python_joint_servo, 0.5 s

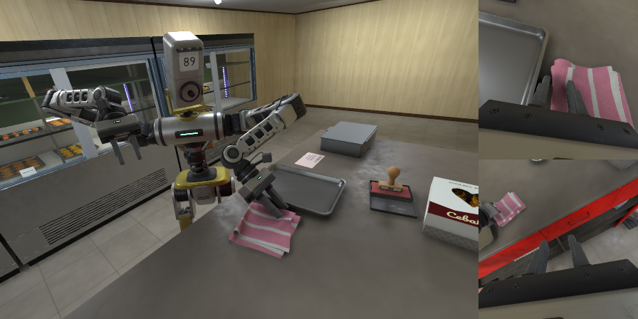R joints 151 49 -116 119 -75 57 42, 435 -119 190, 62 33 -71, 47 -88 0, 36. L joints 118 38 -122 106 -118 92 116, 531 289 20, 49 59 -64, 77 -64 0, 30. Torso joints 465. Camera 1039 165 445, -90 4 -44, 8 99 -8
right.servo_j([2.634, 0.855, -2.029, 2.084, -1.307, 0.988, 0.738])
right.gripper.move(0.036)
left.servo_j([2.062, 0.669, -2.129, 1.855, -2.064, 1.605, 2.028])
left.gripper.move(0.030)
torso.move(0.465)

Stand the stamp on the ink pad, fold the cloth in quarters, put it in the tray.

right.servo_j([2.632, 0.856, -2.030, 2.082, -1.307, 0.987, 0.735])
left.servo_j([2.084, 0.560, -2.094, 1.741, -1.961, 1.669, 2.035])
left.gripper.move(0.036)
